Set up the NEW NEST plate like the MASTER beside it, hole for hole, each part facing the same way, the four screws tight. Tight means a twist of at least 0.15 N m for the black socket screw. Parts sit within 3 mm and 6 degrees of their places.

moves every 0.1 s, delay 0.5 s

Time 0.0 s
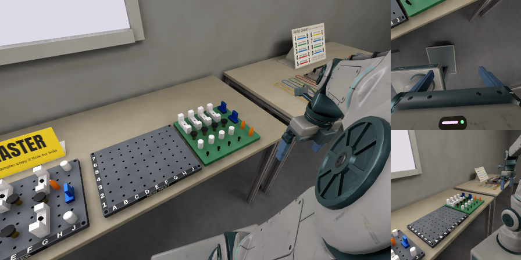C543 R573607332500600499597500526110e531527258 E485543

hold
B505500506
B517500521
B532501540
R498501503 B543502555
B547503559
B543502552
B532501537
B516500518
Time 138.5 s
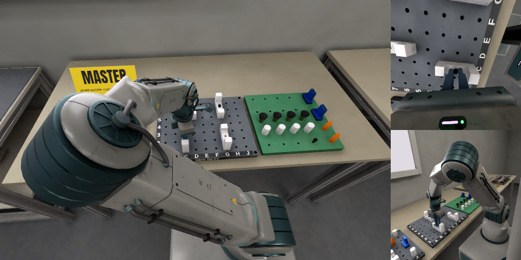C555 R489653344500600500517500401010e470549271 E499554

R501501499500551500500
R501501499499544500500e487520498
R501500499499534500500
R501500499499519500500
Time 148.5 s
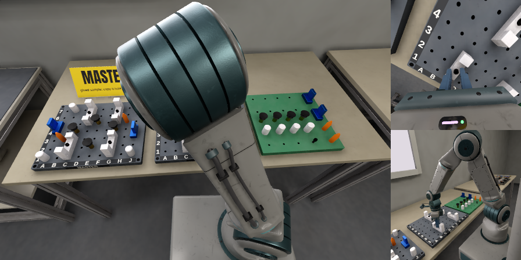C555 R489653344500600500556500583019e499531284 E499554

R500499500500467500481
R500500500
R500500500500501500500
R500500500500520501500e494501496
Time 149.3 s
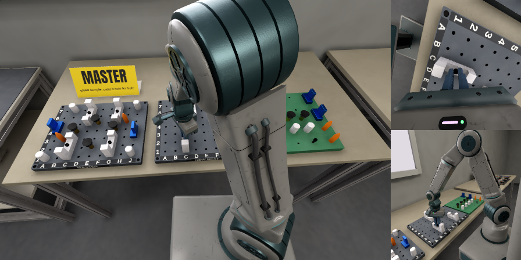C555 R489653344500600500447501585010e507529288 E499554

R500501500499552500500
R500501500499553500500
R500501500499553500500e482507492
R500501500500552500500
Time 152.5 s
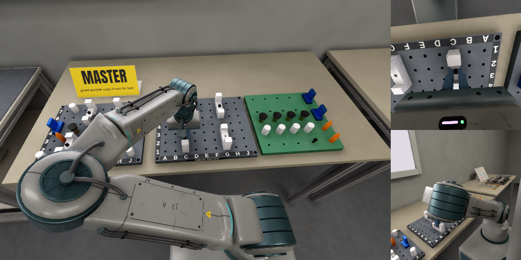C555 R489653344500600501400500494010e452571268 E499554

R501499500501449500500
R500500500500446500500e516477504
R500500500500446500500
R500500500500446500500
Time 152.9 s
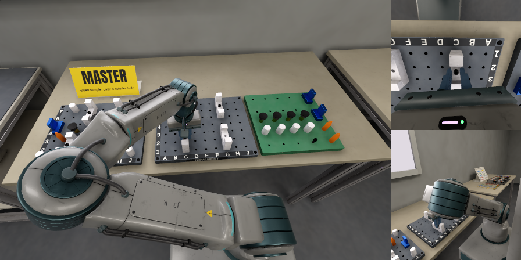C555 R490654344500600500403500478019e454569268 E499554

R501499500501446500500e520477505
R500499500501446500500
R499500500500446500500
R501500500500446500500
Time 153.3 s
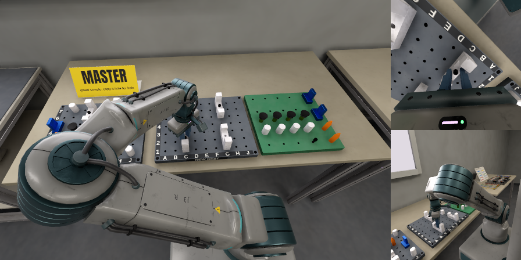C555 R489653344500600500441500419019e460560269 E499554

R501500501501446500500e524481508
R500499500501446500500
R499499499500446500500
R500499500500446500500e524485510
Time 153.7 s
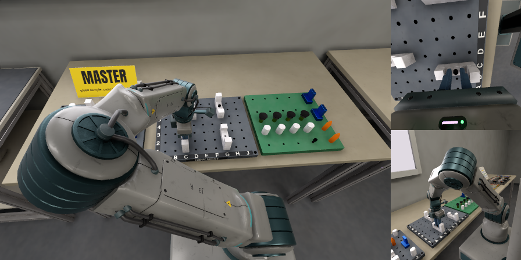C555 R490654344500600500526500404019e471548272 E499554

R500500501500446500500
R500500500501446500500
R501500500501446500500
R501500499500446500500e518492508
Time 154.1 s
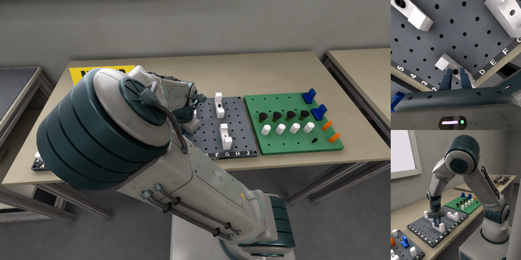C555 R490654344500600500582500443019e479541275 E499554

R500500500500448499500
R499500500501455500500
R500499500501466500481
hold
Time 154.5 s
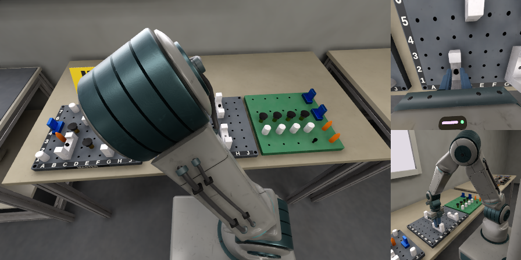C555 R490654344500600500598500520019e490535280 E499554

R500500500500502500500
R500500500499520500500
R500500500499535500500e486505495
R500500500500546500500
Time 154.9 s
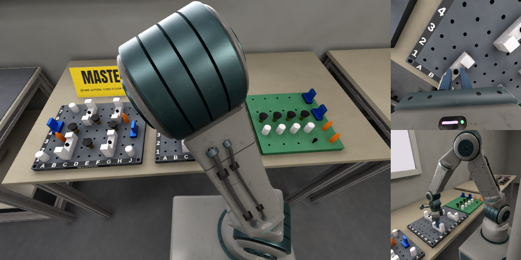C555 R489654344500600500554500584019e499531283 E499554

R500500500500552500500e480508491
R500500500500554500500
R500500500500555500500e476512490
R500500500500555500500
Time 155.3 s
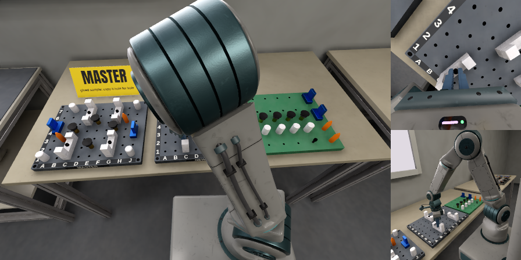C555 R490654344500600500557500582010e498532283 E499554

R500500500499554500500e474515490
R501500500499554500500
R501500500500555500500e473519490
R501500500500555500500
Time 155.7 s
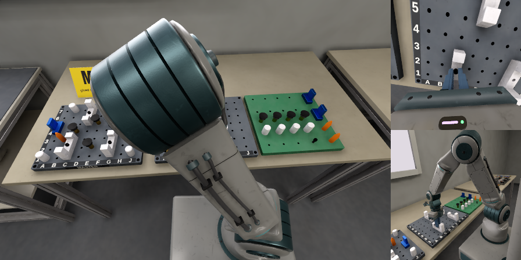C555 R490654344500600500597500524010e490535280 E499554

R501500500500554500500
R501500500500554500500e474524491
R501500500499553500500
R501500500499546499500
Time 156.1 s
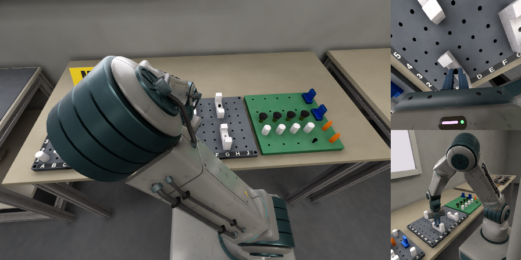C555 R490654344500600500578500438010e477543274 E499554

R501501499500536499500
R501501499500520499500
R501501499500507500500
hold
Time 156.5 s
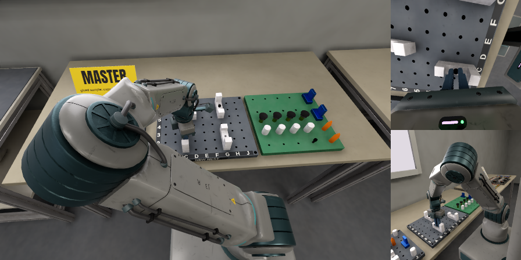C555 R489654344499600500520500402010e469550271 E499554

hold
R501501499499508500500e494507499
R501501499499517500500
R501501499500521499500
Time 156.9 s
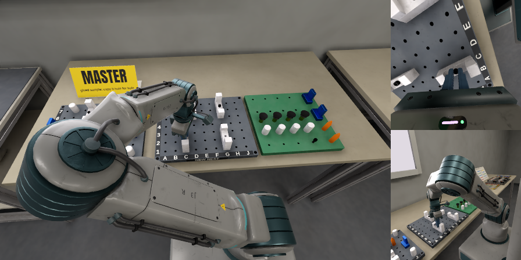C555 R489654344500600500468500405010e463556270 E499554

R501501499500521499500
R501501499499522500500
R501501499499522500500
R501501499499522500500
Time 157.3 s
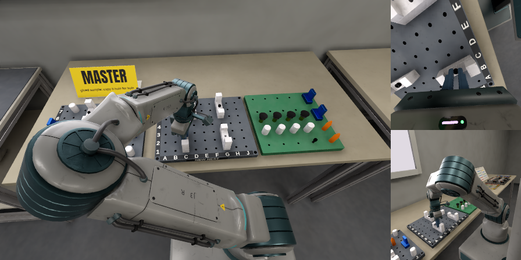C555 R489654344500600500462500407010e462557270 E499554

R501501499500521500500e492512499
R501501499500516500500
R500501499499511500500
R500501499499508500500
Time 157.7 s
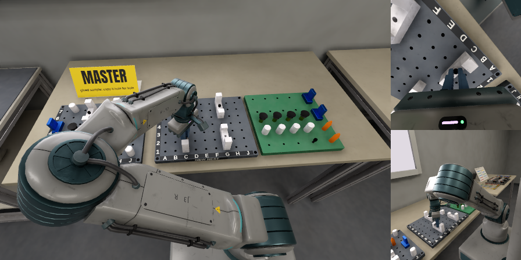C555 R489654344500600500435500424010e459561269 E499554

R500500500500497500500
hold
hold
hold
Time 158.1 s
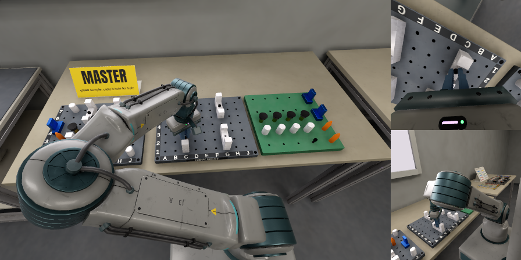C555 R489654344500600501416500446011e456565268 E499554

hold
R500500500500500500514
R500500500500500500509
hold
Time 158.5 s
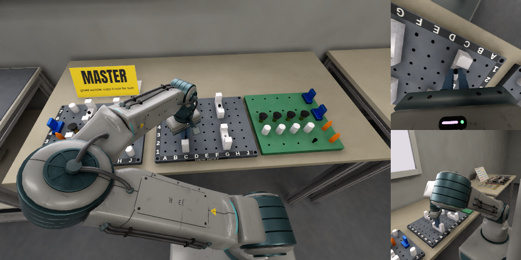C555 R489654344500600500416500445010e456565268 E499554

hold
R502495500
R504484500
R513475500500497500500
R529471500500490500500
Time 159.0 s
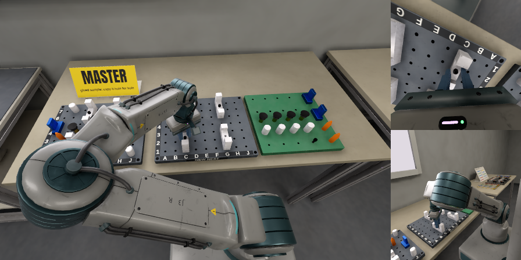C555 R489654344500600500416500445019e456565268 E499554

R546475500500482500505e523472511
R559484500501474500500e530468520
R566492499501467500500
R569497499500462499500
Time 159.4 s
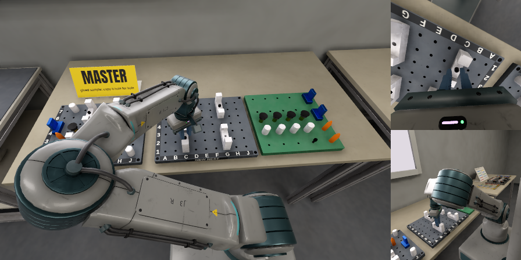C555 R491649344500600501417500445019e457564268 E499554

R569499500500458499500
R567500500500455499500
R565500500501454499500
R564500499501454499500
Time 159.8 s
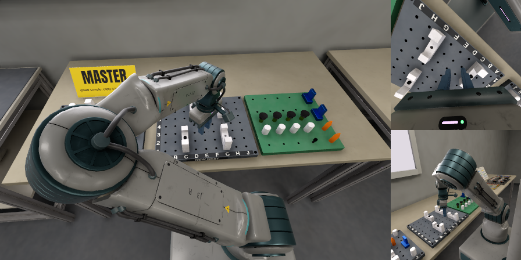C555 R511640344499600501437500422024e467552272 E499554

R562500500501455499500
R560499501501456499500e548491517
R559499500501458498500e537498519
R558500500501459498500e534501520
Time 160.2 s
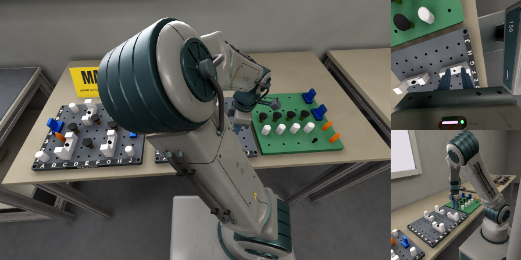C555 R539640344499600500495500400024e490536284 E499554

R559500500500460499500e533504522
R562500500500460499500e533507525
R564500500501461499500e535509526
R561501499501466499500
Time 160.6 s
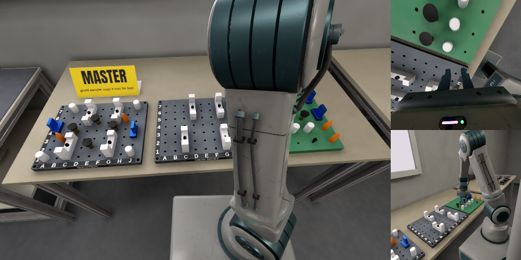C555 R568640344499600500562501422024e520528293 E499554

R555502499500472499500
R545503499500479498500
R535504499501485499500
R523505499501491499500
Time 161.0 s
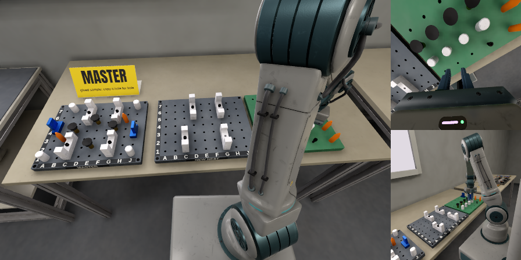C555 R591640344499600500593501463024e531529301 E499554

R514506500500495499500
R506504501
R502502500
hold
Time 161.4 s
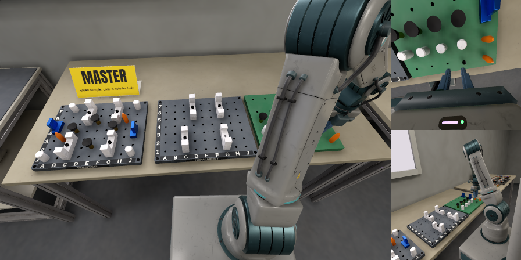C555 R612641343499600500600501500024e545534310 E499554

hold
hold
R500504500
R499509499
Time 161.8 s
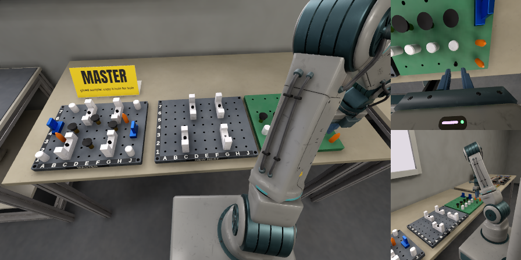C555 R617643343500600500600500507024e550537313 E499554

R499517499
R500522499
R501524500
R500521500e506509512
R500515500e503507509
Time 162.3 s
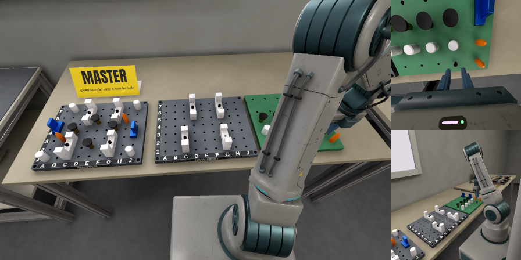C555 R617644343500600500600500507024e550537314 E499554

R500509500
R500504500
R500501500500500500476
hold
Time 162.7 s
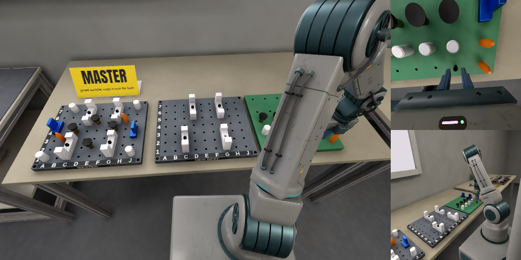C555 R617653343500600500600500507024e553540317 E499554

hold
hold
R500498500
R500489500
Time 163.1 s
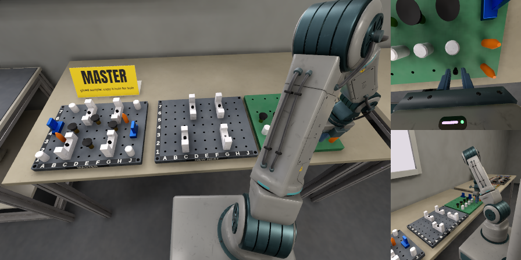C555 R617657343500600500600500507016e554542320 E499554

R499477500
R495463500
R489455500500497500500
R470460501500485500500
R453470502500471500500
